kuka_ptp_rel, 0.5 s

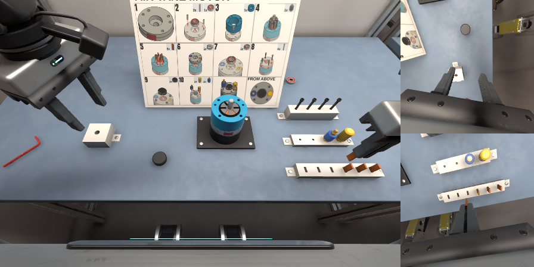R joints 95 92 -95 139 -90 90 47, 270 -322 123, 0 0 -100, 1 -100 0, 3. L joints 108 59 -93 132 -75 93 -38, 313 199 193, 0 0 -100, -93 36 0, 50. Torso joints 377. Base. Head 0 57. Camera 110 0 436, 54 0 -84, 0 -100 0

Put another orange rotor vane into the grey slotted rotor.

R: PTP_REL {A1 7.60, A2 -12.10, A3 2.17, A4 -2.42, A5 8.70, A6 4.78, A7 -6.33}
R: GRIP(0.0)
L: PTP_REL {A1 -0.32, A2 0.03, A3 -0.23, A4 0.14, A5 -0.46, A6 -0.28, A7 0.05}
SET_torso({t1 2.6})
